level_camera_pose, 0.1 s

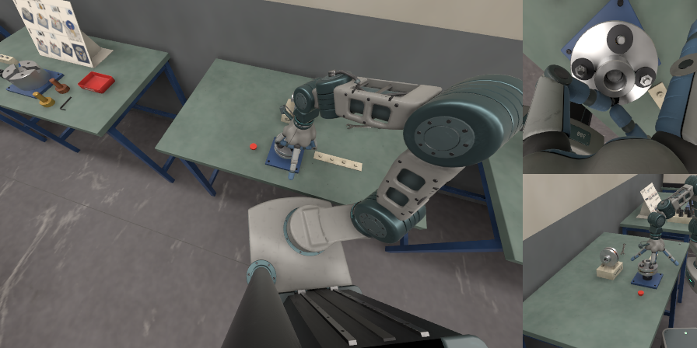R 128 586 374, -1 100 1, 98 1 -18, 5, tips 0 -11 125, 124 0 138, 0 13 128, -124 0 138. Base. Camera 684, 0 91 42, 100 0 0
R532646344499600501598501482005t500500500i500500500m500500500r500500500 B500500500

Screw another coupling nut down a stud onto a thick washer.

R532647344500600500599500483011t500493508
